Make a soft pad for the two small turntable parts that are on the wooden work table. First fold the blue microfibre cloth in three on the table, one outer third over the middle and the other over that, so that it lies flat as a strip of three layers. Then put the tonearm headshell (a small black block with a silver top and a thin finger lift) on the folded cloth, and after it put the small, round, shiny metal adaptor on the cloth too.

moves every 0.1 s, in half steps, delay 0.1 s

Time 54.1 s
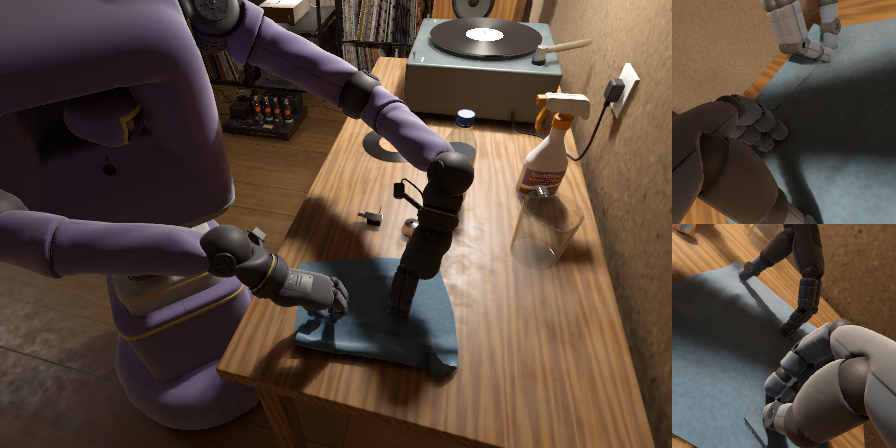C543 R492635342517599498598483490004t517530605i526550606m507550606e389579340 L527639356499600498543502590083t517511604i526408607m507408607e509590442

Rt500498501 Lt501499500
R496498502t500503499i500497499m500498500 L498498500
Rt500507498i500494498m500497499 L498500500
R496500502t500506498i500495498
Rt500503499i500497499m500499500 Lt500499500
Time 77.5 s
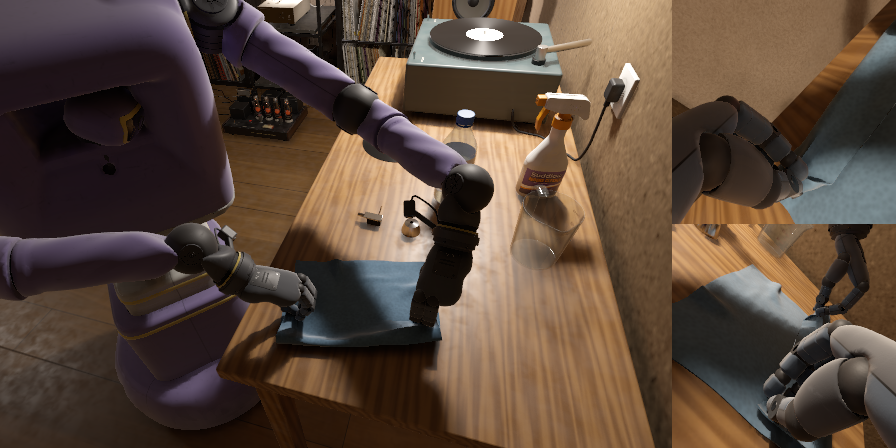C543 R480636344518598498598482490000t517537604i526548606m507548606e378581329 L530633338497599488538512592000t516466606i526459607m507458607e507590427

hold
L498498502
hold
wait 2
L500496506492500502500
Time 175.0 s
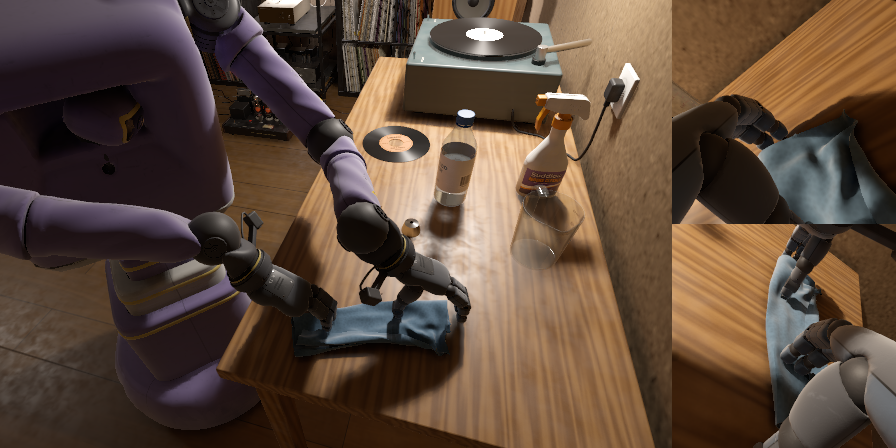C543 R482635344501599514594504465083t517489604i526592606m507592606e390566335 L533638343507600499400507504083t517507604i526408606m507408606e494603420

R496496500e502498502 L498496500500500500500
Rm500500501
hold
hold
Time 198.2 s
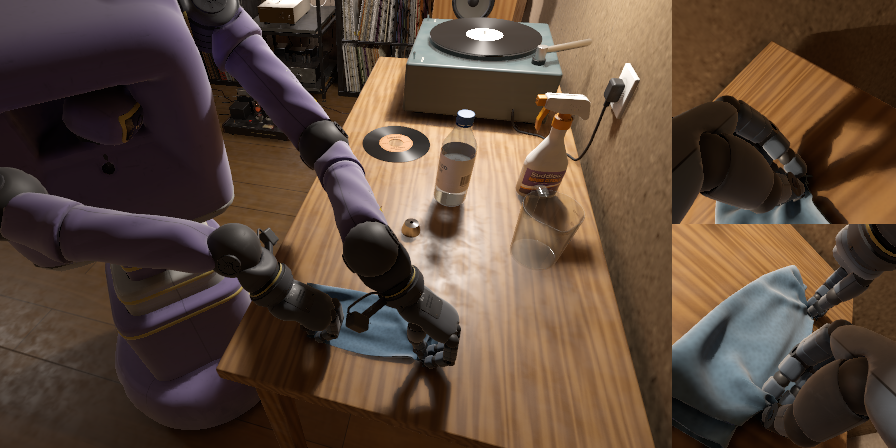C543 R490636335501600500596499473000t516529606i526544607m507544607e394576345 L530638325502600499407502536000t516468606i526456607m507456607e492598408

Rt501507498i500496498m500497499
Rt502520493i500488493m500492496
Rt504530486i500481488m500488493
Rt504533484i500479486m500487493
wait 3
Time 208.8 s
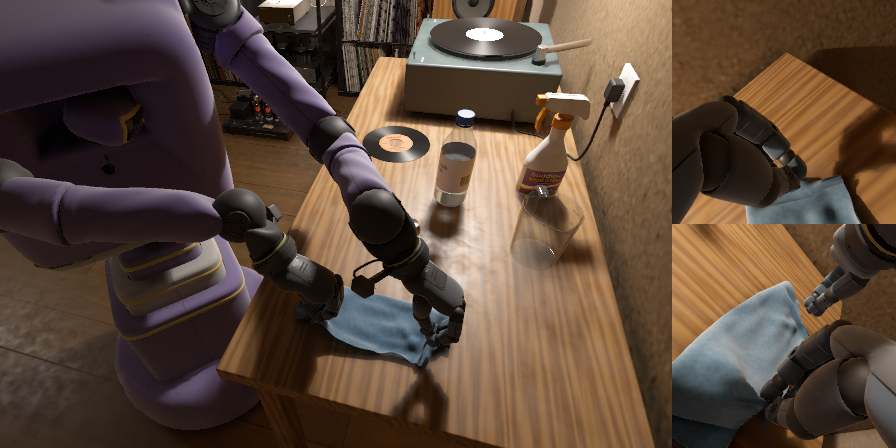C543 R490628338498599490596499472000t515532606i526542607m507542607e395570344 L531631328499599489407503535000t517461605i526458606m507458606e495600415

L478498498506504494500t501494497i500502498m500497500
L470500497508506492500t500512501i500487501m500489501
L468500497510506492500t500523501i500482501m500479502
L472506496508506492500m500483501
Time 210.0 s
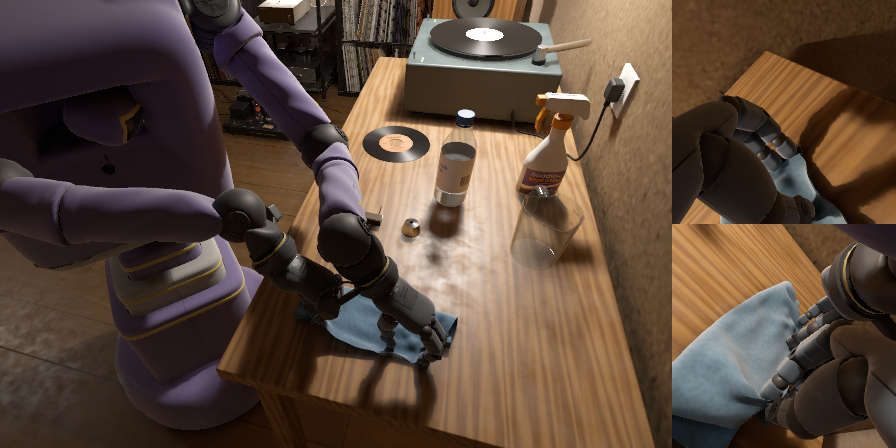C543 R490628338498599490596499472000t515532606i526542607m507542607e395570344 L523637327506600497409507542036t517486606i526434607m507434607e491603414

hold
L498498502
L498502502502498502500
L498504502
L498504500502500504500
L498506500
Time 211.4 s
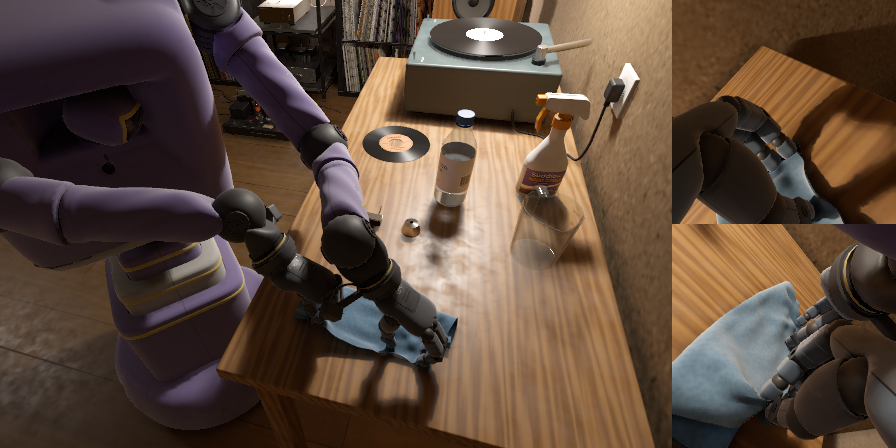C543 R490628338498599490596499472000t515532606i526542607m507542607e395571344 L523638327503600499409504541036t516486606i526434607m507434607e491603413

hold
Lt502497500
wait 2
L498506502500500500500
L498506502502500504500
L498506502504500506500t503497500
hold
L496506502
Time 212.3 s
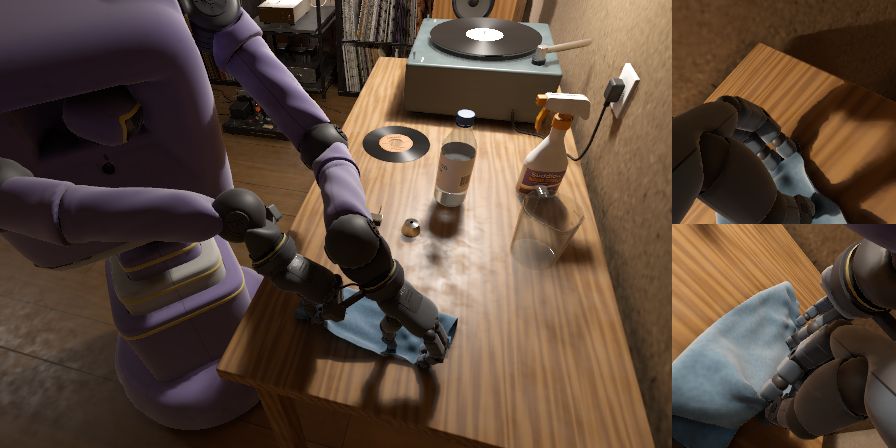C543 R490628338498599490596499472000t515533606i526542607m507542607e395571344 L523638327501600500409501541034t518484606i526435606m507435606e491602413

hold
Lt500499500
hold
Lt499500500
hold
Lt499495500i500504501m500504501
L492508504
L490508504i500505500m500505500
L490508506t499495500i500506500m500506500
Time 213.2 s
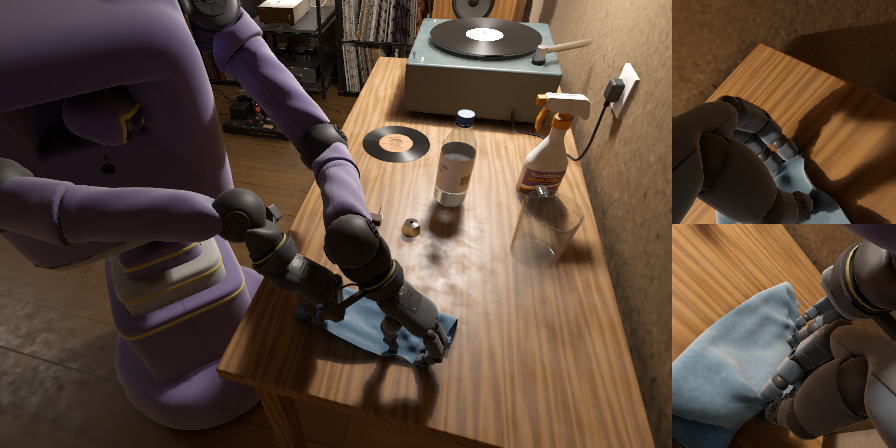C543 R490628338498599490596499472000t515533606i526542607m507542607e395570344 L523638327501600500409501541028t517481606i526437607m507437607e491602413

L490508506i500506500m500506500
L490508506t500496500i500505500m500505500
L490508506t500496500i500505500m500505500
L490508506t500496500i500505500m500505500
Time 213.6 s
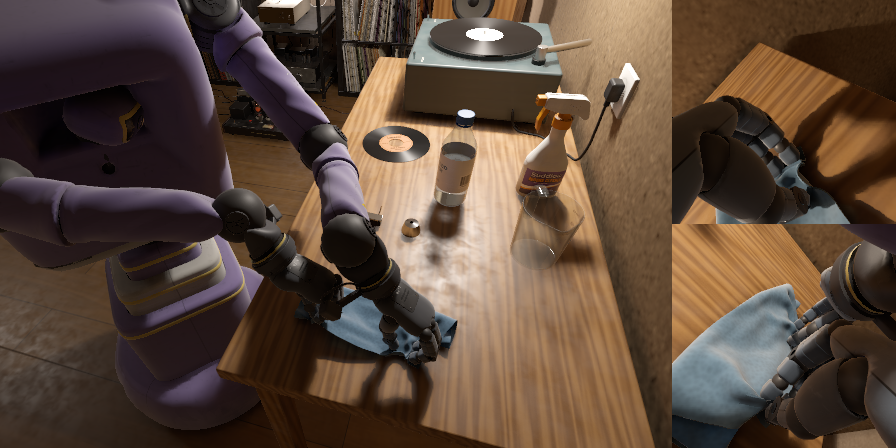C543 R490628338498599490596499472000t515533606i526542607m507542607e395571344 L522638328501600500409501541017t517476606i526444606m507444606e491603413

L490508506t500495500i500505500m500505500
L490508506t500495500i500505500m500505500
L490508506t500495500i500505500m500505500
L490508506t500495500i500504500m500504500
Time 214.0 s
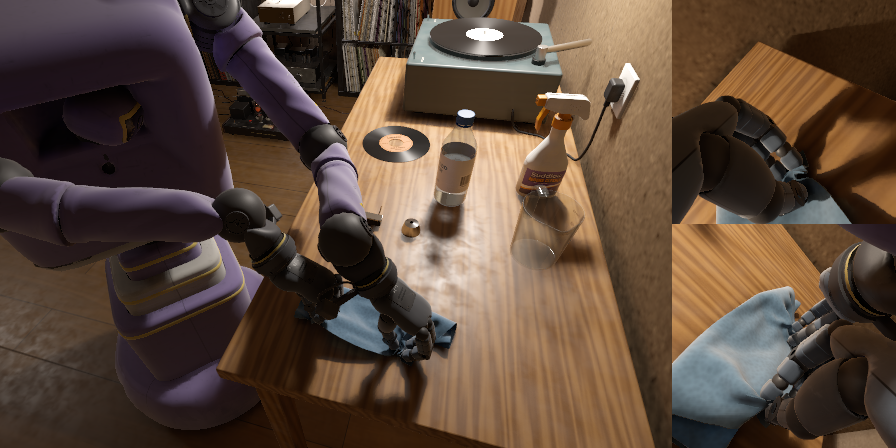C543 R490628338498599490596499472000t515533606i526542607m507542607e395571344 L521638328501600500409501541006t517471606i526449606m507449606e491603414

L490508506t500495499i500504500m500504500
L490508506t500494499i500504500m500504500
L492508506t500495500i500504500m500504500
Li500505500m500505500
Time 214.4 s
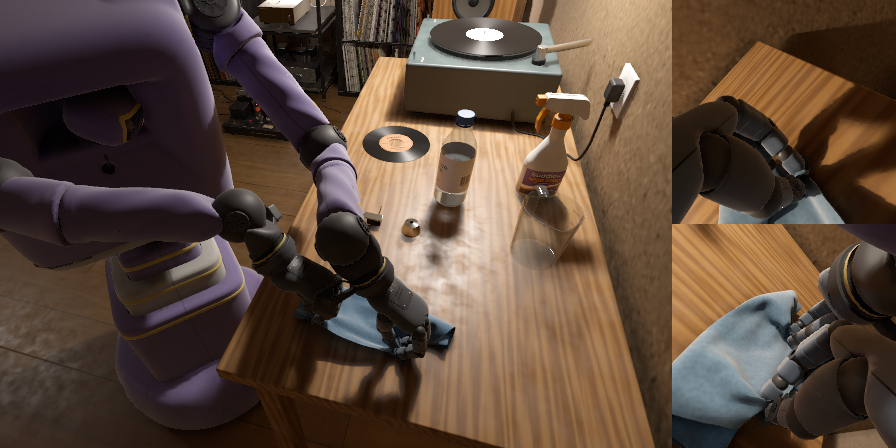C543 R490628338498599490596499472000t515533606i526542607m507542607e395570344 L520638329501600500409501541000t517469606i526453607m507453606e491604414

L494508504t500499499i500499500m500505500
Lt500495498i500502499m500501499
Lt501483494i500509495m500505497
Lt503472488i500516491m500509495
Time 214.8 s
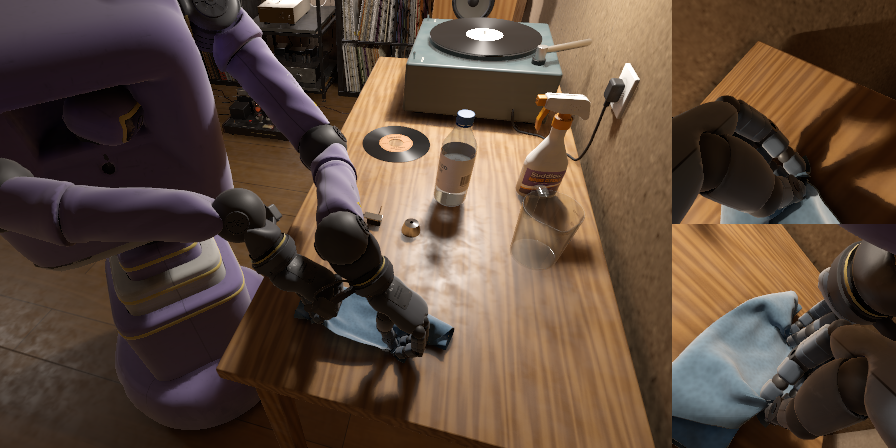C543 R490628338498599490596499472000t515533606i526542607m507542607e395571344 L520638329501600500409501541000t517469606i526454606m507454606e491604414

Lt504467484i500520489m500511495
hold
hold
Li500519488
hold
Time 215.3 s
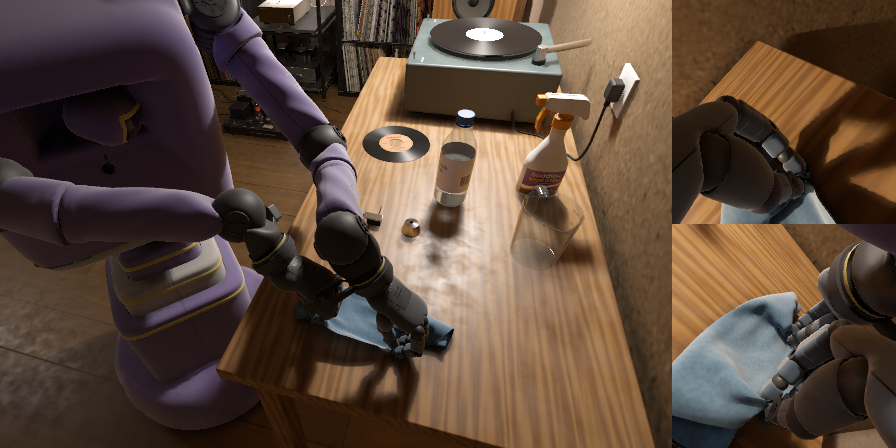C543 R490628338498599490596499472000t515533606i526542607m507542607e395571344 L519638329501600500409501541000t517466606i526454606m507454606e490604414

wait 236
R498496502500498496500 L498500504500498502500
R498494504498498492500 L502494506498496502500
R498494504498496488500 L506482508494492502500
R498492506498494484500 L510470510492488504500
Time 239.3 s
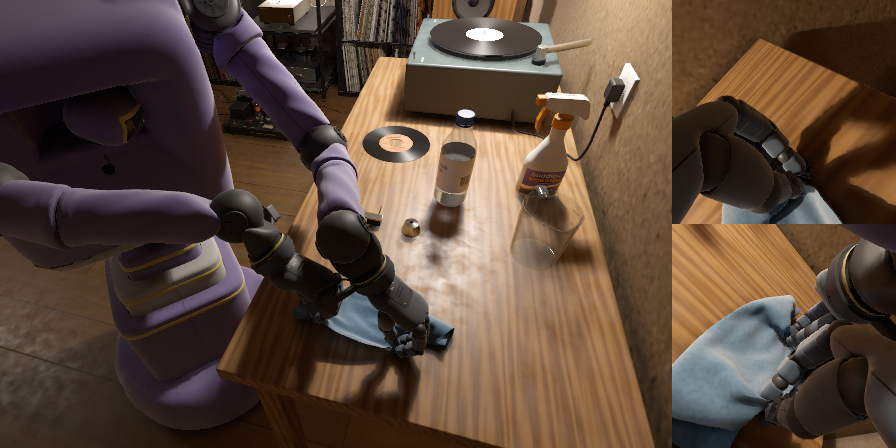C543 R491627338503599489596494474000t515533606i526542607m507542607e393571341 L520637330499600498408500538000t517466606i526454606m507454606e491604415

R498494506498494482500 L512466510494488504500
R498494506498494482500 L510466508494488502500
R498494506498496486500 L508472506494490502500
R498496504498498490500 L504480504
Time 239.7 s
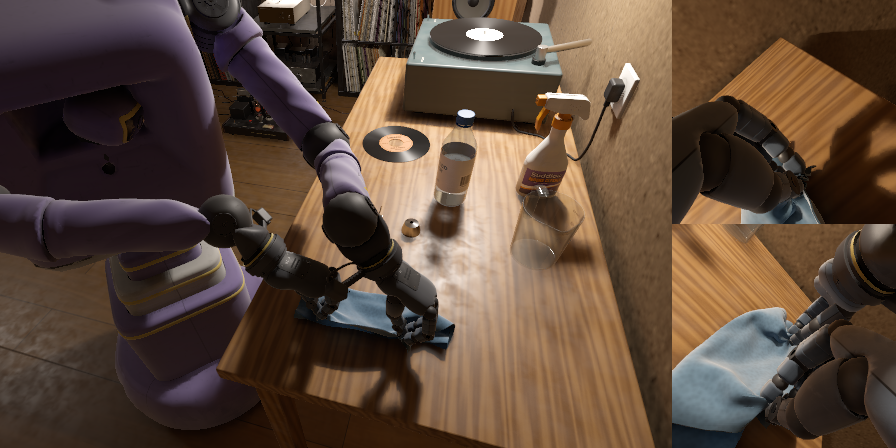C543 R491626339516598487596482478000t515533606i526542607m507542607e389573337 L523631331497600493405500530000t517466606i526454606m507454606e492603416

L502490502498498500500
R496498502
R496496502 L498496502
L496496502
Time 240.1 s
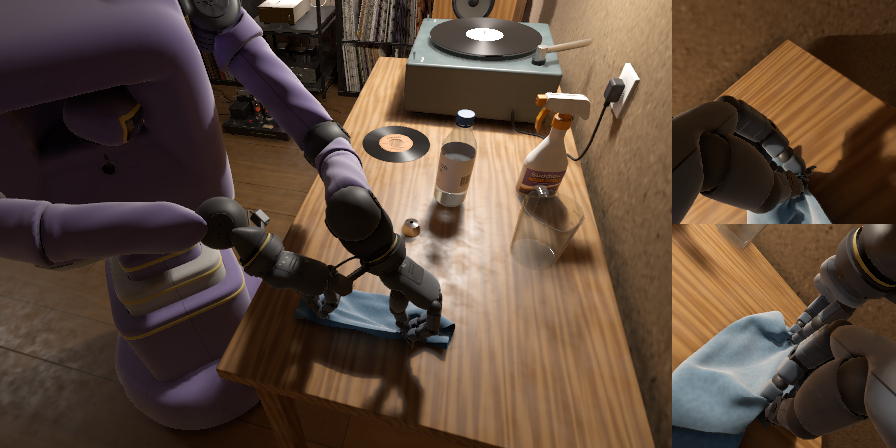C543 R492626339518598487596480478000t515533606i526542607m507542607e389573336 L524630331497600492404500529000t517466606i526454606m507454606e492603416

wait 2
R498496502500500498500 L498496502
R500490508498500494500 L500490506496500500500
R502484514498498490500 L506480512492498502500
R506476522498498488500 L510470522486498502500
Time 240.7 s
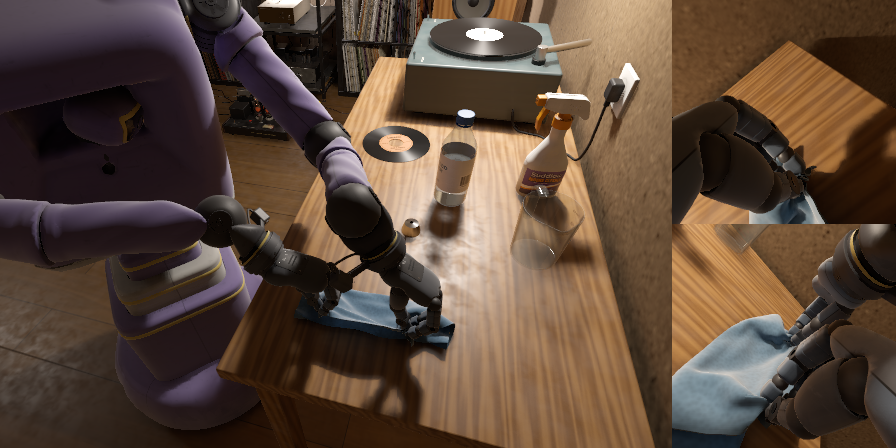C543 R492624341521597486595476479000t515533606i526542607m507542607e388573336 L524628332496599489404500529000t517466606i526454606m507454606e493603417

R509472530496498486500 L515466532484500502500
R511472538494498486500 L515468538482500504500
R511476540494500488500 L515474542482500504500
R511482544494500492500 L515480544482500504500
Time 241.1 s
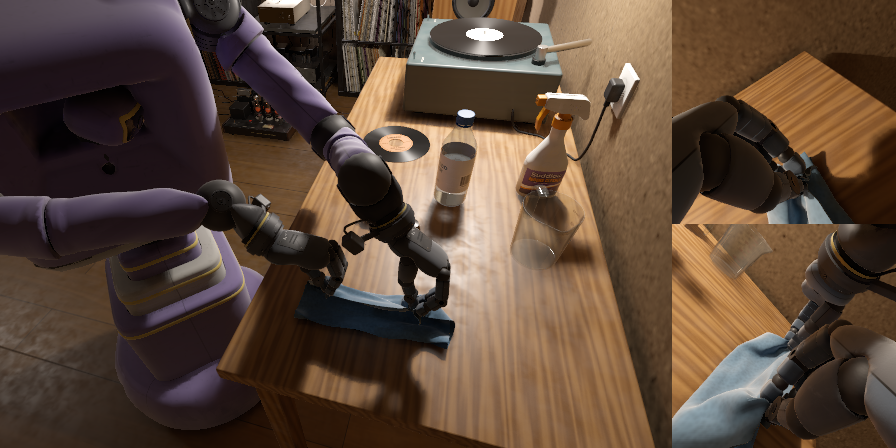C543 R495619348530594483592467481000t515533606i526542607m507542607e389574337 L528622339494597476404501529000t517466606i526454606m507454606e496605428

R511486544494500496500 L513484544484500504500
R509490534494500498500 L509488536488500502500
R504492522 L504492524492500502500e507500530
R500494510498500500500 L500494512
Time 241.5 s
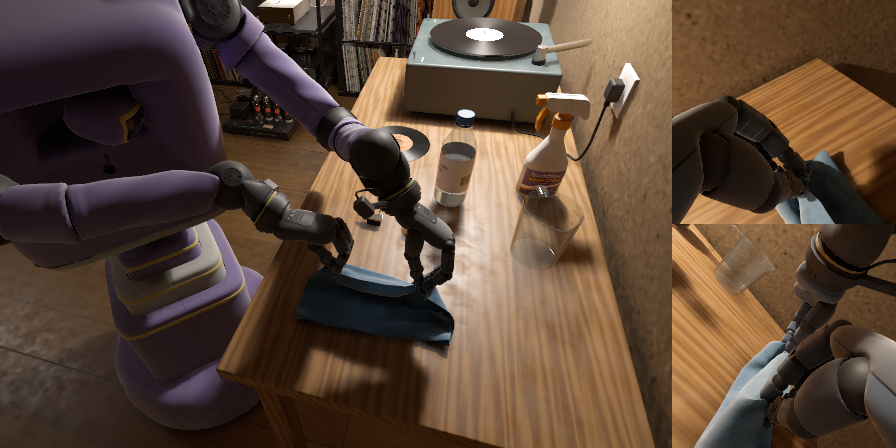C543 R498618355532592479592464482000t515533606i526542607m507542607e392574341 L530620347491594467404501528000t517466606i526454606m507454606e497606438

R498496504
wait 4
L498498500
R498498498
L498498500
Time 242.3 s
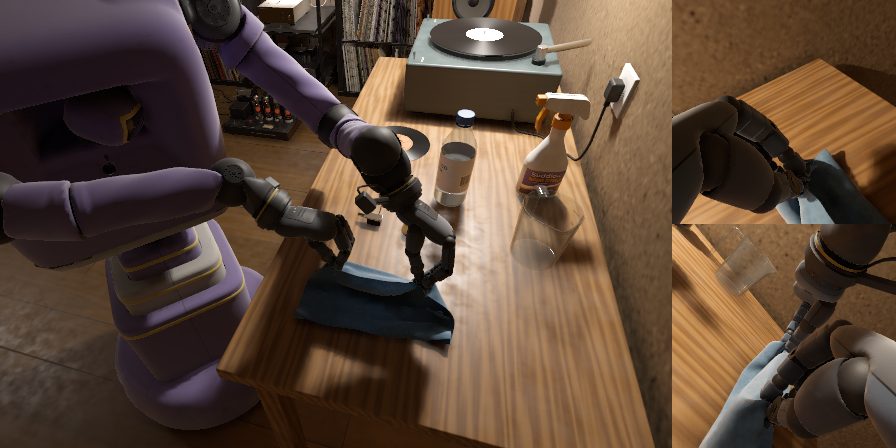C543 R498618355532592479592464483000t515533606i526542607m507542607e392574341 L530620347491594467404501528000t517466606i526454606m507454606e497606438

hold
hold
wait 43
R496498502
R498498508 L498498508
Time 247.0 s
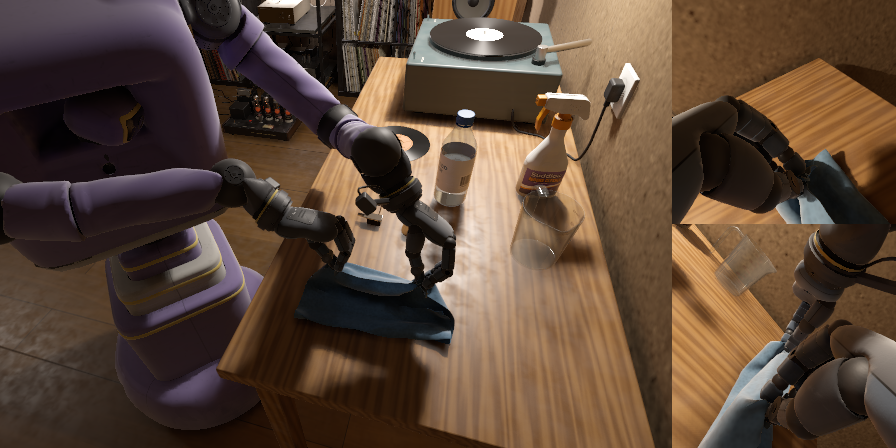C543 R498618355532592479592464483000t515533606i526542607m507542607e392574342 L530620347491594467404501528000t517466606i526454606m507454606e497606438

R500500516500500498500 L500500516
R502502524 L504502524498500498500
R502506528500500498500 L506506528
R503510532500498496500 L506510528
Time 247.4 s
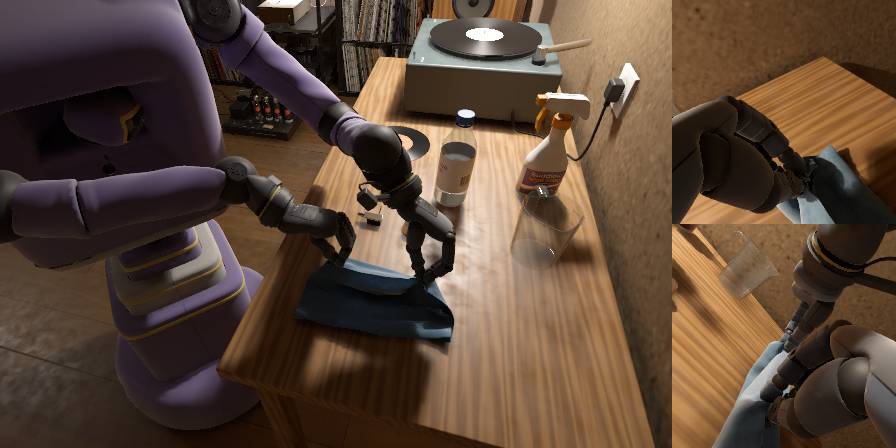C543 R499619360533592479592464483000t515533606i526542607m507542607e394575344 L531622351492594467404502528000t517466606i526454606m507454606e497606443

R500512528 L504512526
R498506514 L502512520
L500508514
hold
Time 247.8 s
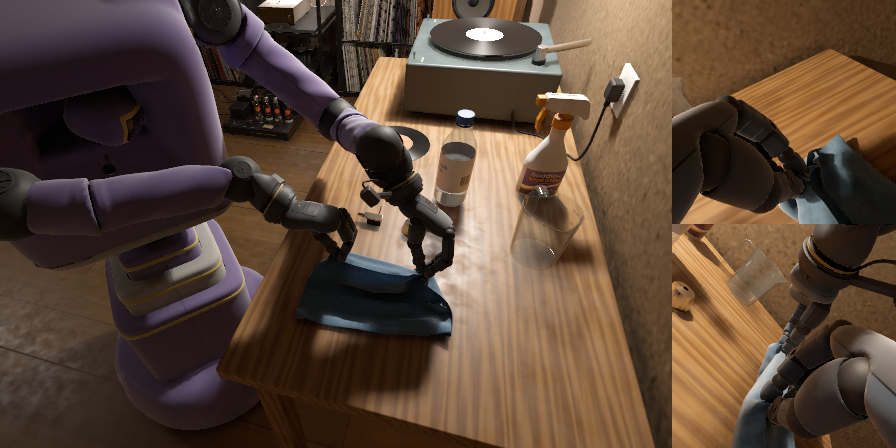C543 R499621363534592479591462483000t515533606i526542607m507542607e394577346 L533625356492594467404502529000t517466606i526454606m507454606e497607448

hold
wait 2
R496498494 L496496492504500500500
R494500484502502500500 L494496484508500498500
R492504472506502502500 L492498472512500496500
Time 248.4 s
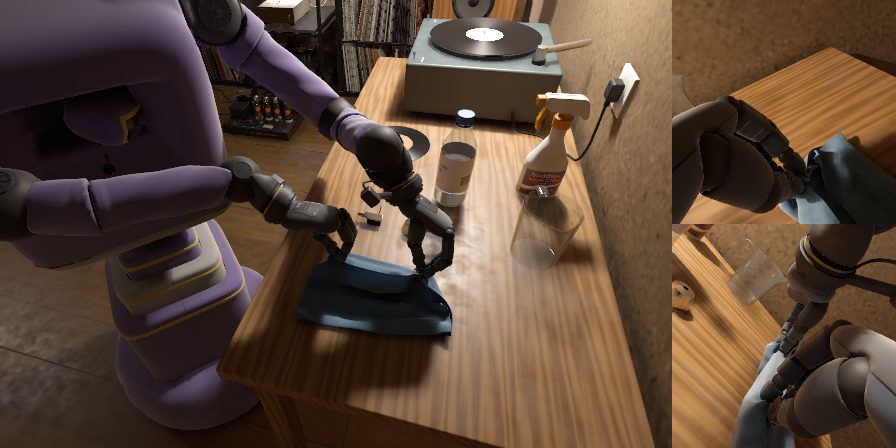C543 R499621362534592479591463483000t515533606i526542607m507542607e394577345 L532625355492595468404501529000t517466606i526454606m507454606e497606445

R489508464508500504500 L489502466516500496500
R487510460508500506500e488504484 L489506464520500496500
R487510462508502508500 L487508464522500494500
R487514464510502508500 L487512466520500494500
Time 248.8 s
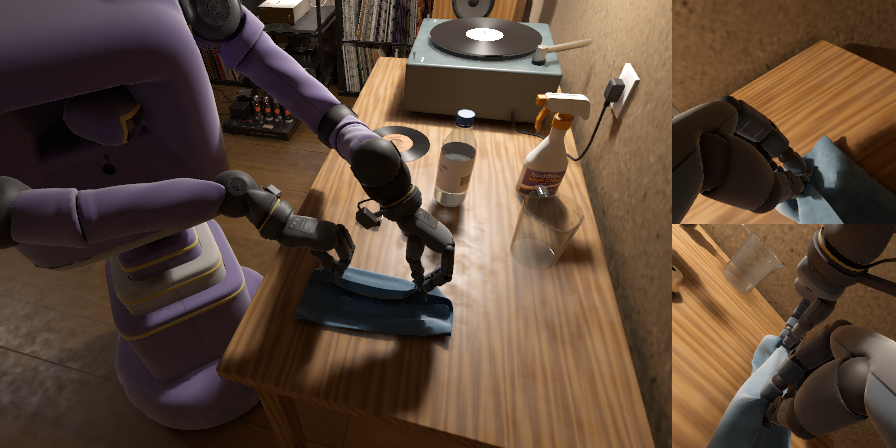C543 R497624354530594484592467480000t515533606i526542607m507542607e391577342 L531626348495598481404500529000t517466606i526454606m507454606e497605433

R487516466510500508500 L487516468520500496500
R487518466510500510500 L489518470518500496500
R487518468510500510500 L490518472516500494500
R490514476508500508500 L492514480512500496500
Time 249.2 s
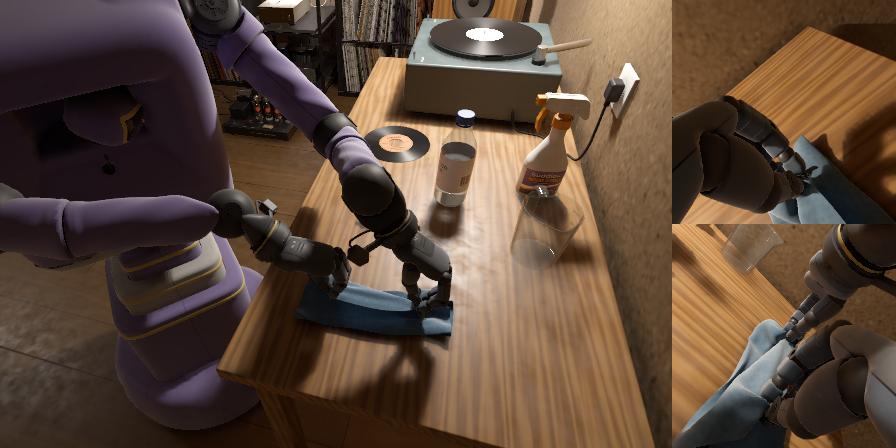C543 R495628347524597492594475478000t515533606i526542607m507542607e390576340 L529631341498600495404500529000t517466606i526454606m507454606e495603423

R492510486504500506500 L494508486508500498500
R496502496
R496498500 L498498500
hold
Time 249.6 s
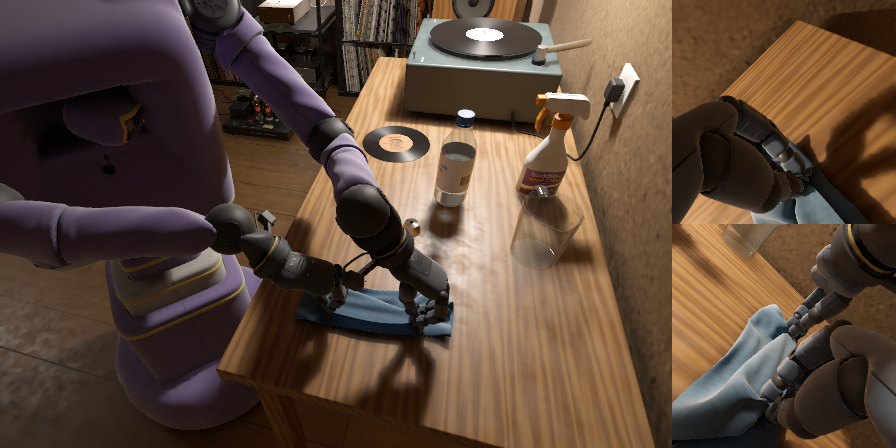C543 R494630344521598495595479477000t515533606i526542607m507542607e391576340 L528633339500600500404500529000t517466606i526454606m507454606e494603420

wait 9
L498496500
hold
hold
hold
hold
R498488506498500498500 L498488504494500500500
R500478510494500494500 L498476510486500502500
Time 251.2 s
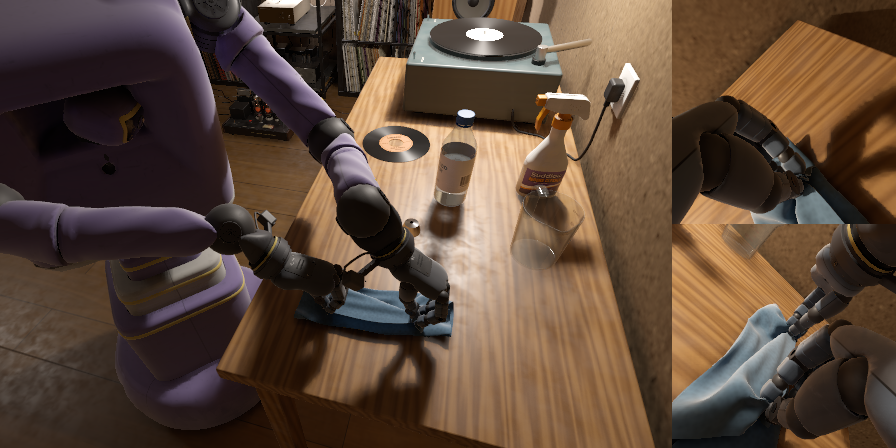C543 R494630344521598494595479477000t515533606i526542607m507542607e390576340 L528633338500600500404500529000t517466606i526454606m507454606e494603420

R502466518488502490500 L500464520478500504500
R504460526486500488500 L500458526474500506500
R507460534488500488500 L503460534472500506500
R509466538490500490500 L503468540474500506500e511506562
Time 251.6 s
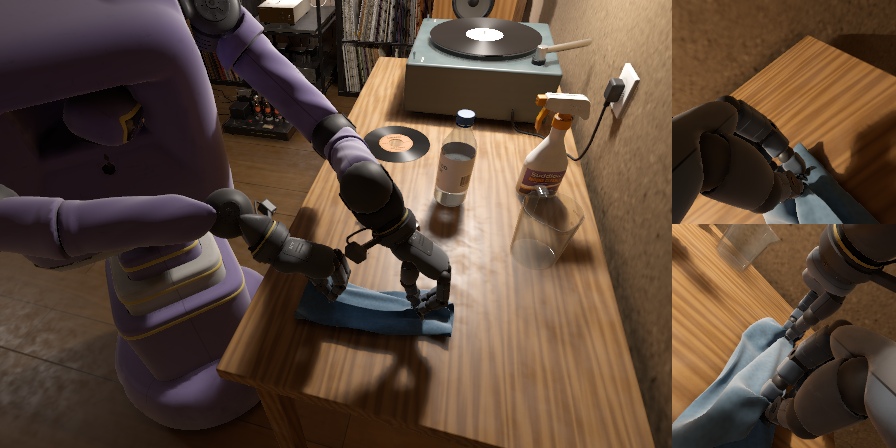C543 R496623348527595486593470479000t515533606i526542607m507542607e391575339 L529626342496598483404501529000t517466606i526454606m507454606e496605431

R511476544490498492500 L505478546478500506500
R511484546490498494500 L509486548482500504500
R511496546494500494500 L509498548488500502500
R507506538496500494500e508522528 L507506540
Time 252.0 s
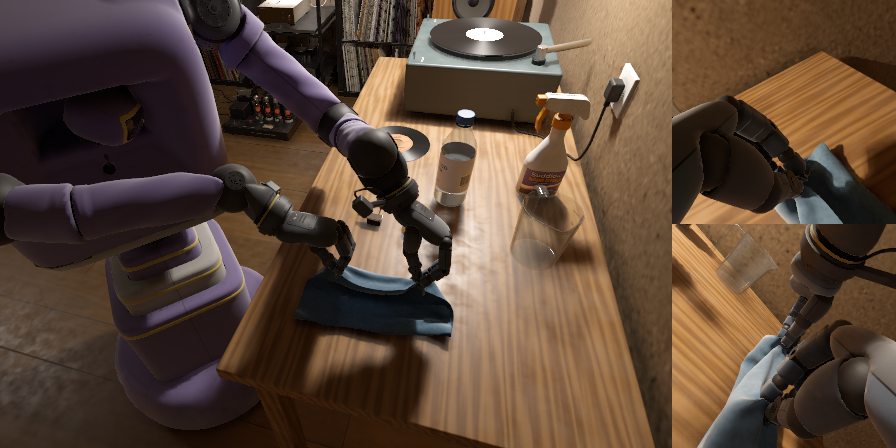C543 R499619357532592480592464482000t515533606i526542607m507542607e394575344 L531622352492595468404502528000t517466606i526454606m507454606e497606445

R498506506504500498500e498520506 L500506510510500498500
R487502470510500504500e488504484 L492502476522500496500
R483508452512500508500e486496478 L485506456528500494500
R483516456510502510500e490496484 L485514454526500494500
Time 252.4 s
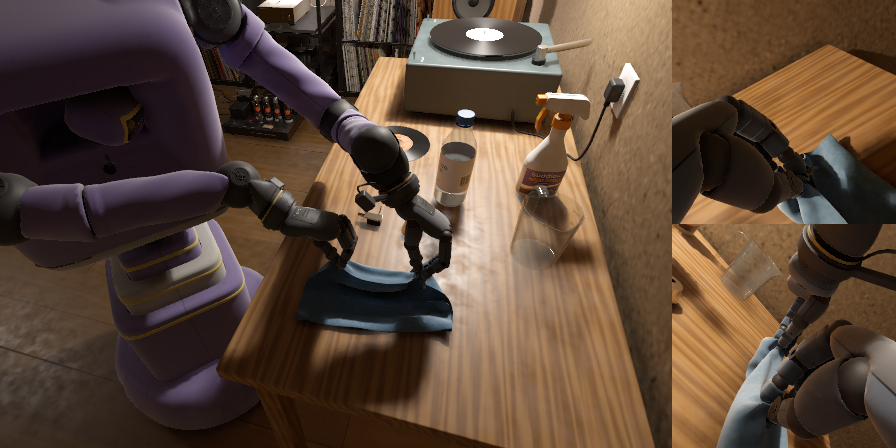C543 R498621356532593483592465481000t515533606i526542607m507542607e392577343 L531624352494597477404501528000t516466606i526454606m507454606e498605438

R485524462512502510500 L487524460526500494500
R485528468514500510500 L489528466526500494500
R488522476512500508500 L492522474520500494500
R490514484508500504500 L494512484512500496500
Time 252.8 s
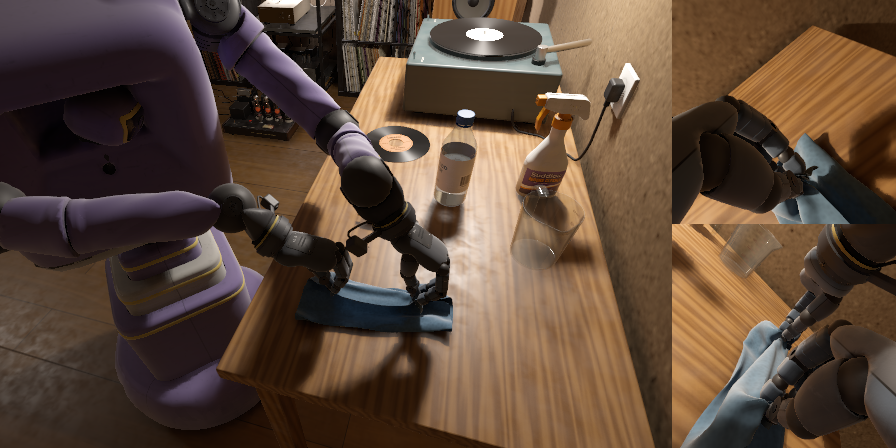C543 R496627349525597492594474477000t515533606i526542607m507542607e390577340 L529630344499600496404500528000t516466606i526454606m507454606e496603425

R494506494504500502500 L496504494506500498500
hold
hold
hold
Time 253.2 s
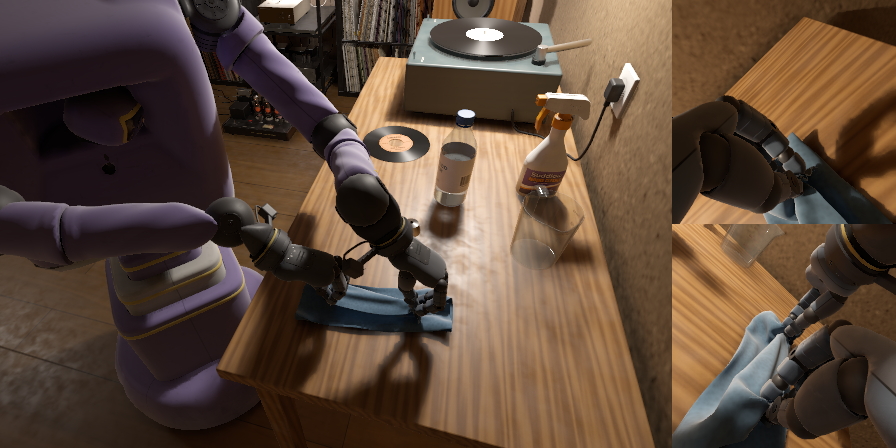C543 R495629347523597495594476477000t515533606i526542607m507542607e390577340 L528631342500600500404500529000t516466606i526454606m507454606e496603423

L498496500
hold
R496496500
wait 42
R496500496500500502500 L496498496502500498500
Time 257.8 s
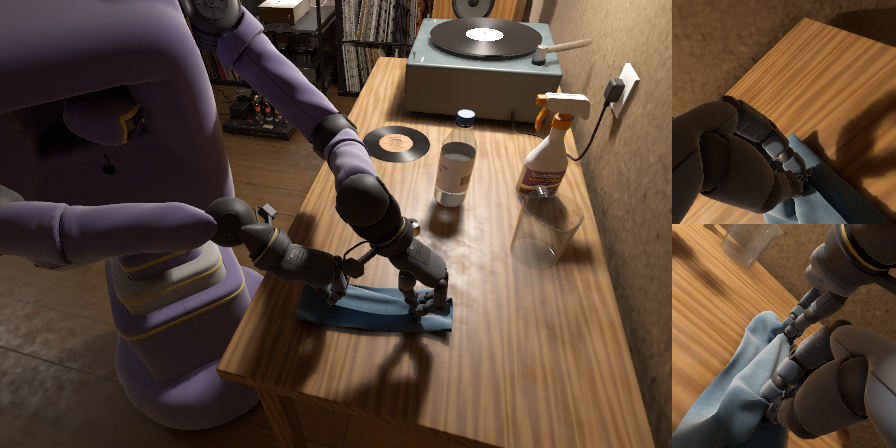C543 R495629347523597495594476477000t515533606i526542607m507542607e390577340 L528631342500600500404500528000t516466606i526454606m507454606e496603423

R494502492500500504500 L496502492
R492504486500500506500 L496504486504500498500
R490508482502500508500 L498508484506500498500
R492512484506500510500 L498512484506500498500
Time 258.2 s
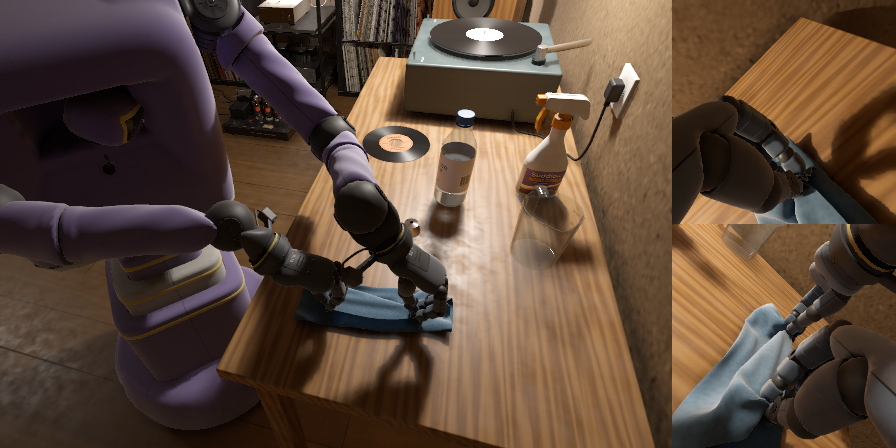C543 R494630344519598495595480477000t515533606i526542607m507542607e390577340 L528633340501600503404500529000t516466606i526454606m507454606e495602420

R494514486508500510500 L498514488506500498500
R494510490506500508500 L498512494
R494506494504500506500 L498506496
hold
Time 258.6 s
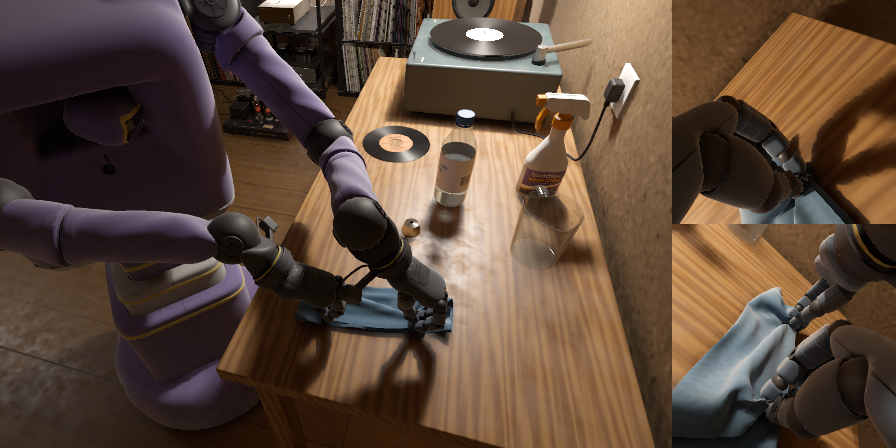C543 R493633342513599500596487476000t515533606i526542607m507542607e392577342 L528636338502600506404500529000t516466606i526454606m507454606e493602417

L498498500502500500500
hold
hold
hold
